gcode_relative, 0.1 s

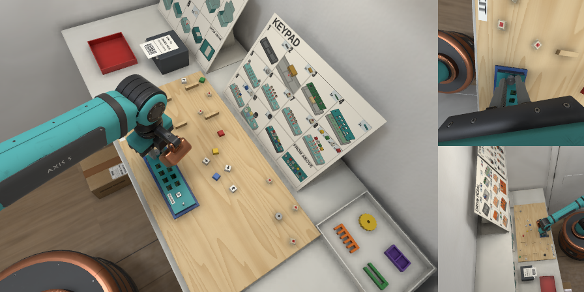R 625 189 63, 0 0 -100, 95 33 0, 19. Camera 549 -165 721, 31 37 -87, 84 -54 7

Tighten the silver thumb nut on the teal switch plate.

G91 G1 X-0.7 Y0.9 Z1.0 A-0.1 B0.0 C-11.8 S0.5
